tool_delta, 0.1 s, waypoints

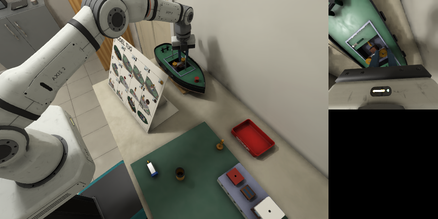R 44 568 715, 0 100 0, 100 0 2, 22. Base. Camera 675, -8 82 57, 99 10 0

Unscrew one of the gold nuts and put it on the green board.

R500500500500500428490 B500500500
